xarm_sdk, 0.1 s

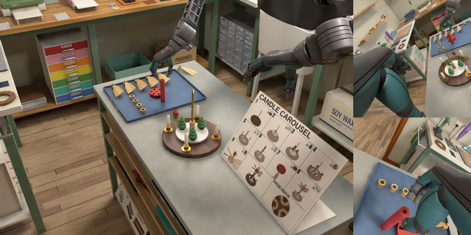R 390 -360 149, 4 -1 -100, 97 -25 4, 36, tips 14 22 124, 24 72 125, 7 72 125, -10 40 66. L 400 344 461, 7 -16 -98, -40 90 -18, 96, tips 15 12 123, 21 -106 124, 4 -106 125, -13 -107 122. Base. Camera 1013 968 956, -38 -72 -58, -88 47 -1
right.set_servo_cartesian([389.6, -360.0, 148.7, 177.8, -0.2, 75.3])
right.set_gripper_position(315)
right.move_thumb(14.4, 21.6, 124.3)
right.move_index(24.2, 72.3, 125.4)
right.move_middle(6.6, 72.2, 124.8)
right.move_ring(-9.8, 40.2, 65.7)
left.set_servo_cartesian([400.3, 344.0, 460.6, -169.9, 0.2, -156.1])
left.set_gripper_position(850)
left.move_thumb(15.1, 12.0, 123.1)
left.move_index(21.1, -105.7, 124.2)
left.move_middle(4.0, -106.2, 125.3)
left.move_ring(-12.5, -106.9, 121.5)
base.move(0.0, 0.0, 0.0)

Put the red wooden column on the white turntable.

right.set_servo_cartesian([390.1, -359.2, 136.8, 177.8, -0.1, 75.3])
right.set_gripper_position(318)
right.move_thumb(14.6, 22.3, 124.4)
right.move_index(24.2, 72.5, 125.4)
right.move_middle(6.6, 72.3, 124.8)
right.move_ring(-9.8, 40.3, 65.5)
left.set_servo_cartesian([400.2, 343.8, 460.7, -169.9, 0.2, -156.1])
base.move(-0.2, 0.0, 0.0)
